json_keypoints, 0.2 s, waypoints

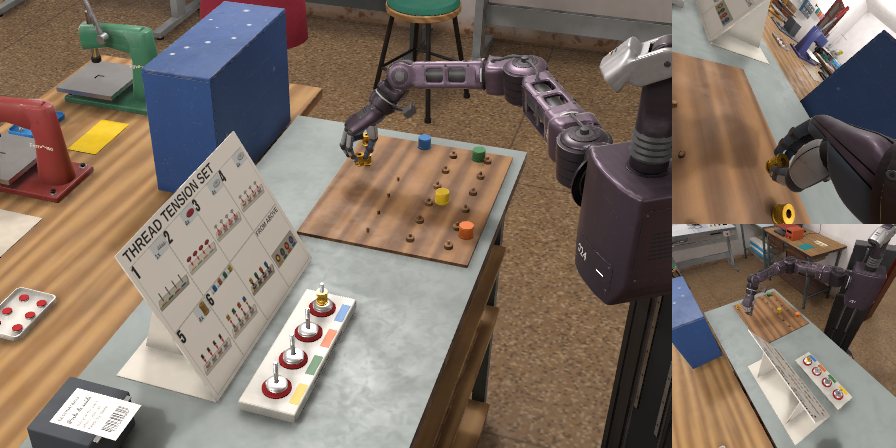R 349 -621 66, 0 0 -100, 100 -3 0, 12, tips 12 28 104, 20 52 105, 5 54 105, -8 34 50, -18 33 45. Base. Camera 834 1130 1127, -19 -80 -57, -97 25 -2
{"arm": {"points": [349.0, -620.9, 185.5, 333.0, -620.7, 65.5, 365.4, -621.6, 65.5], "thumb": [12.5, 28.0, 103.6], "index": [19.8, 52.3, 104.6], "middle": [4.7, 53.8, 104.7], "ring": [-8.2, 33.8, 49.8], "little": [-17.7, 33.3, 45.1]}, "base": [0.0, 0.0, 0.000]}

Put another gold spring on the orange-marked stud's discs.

{"arm": {"points": [349.0, -621.0, 185.8, 339.2, -620.8, 65.8, 359.2, -621.4, 65.9], "thumb": [12.5, 36.2, 101.1], "index": [19.3, 49.0, 103.6], "middle": [4.5, 47.4, 102.2], "ring": [-8.2, 34.3, 48.2], "little": [-17.5, 33.7, 43.7]}}
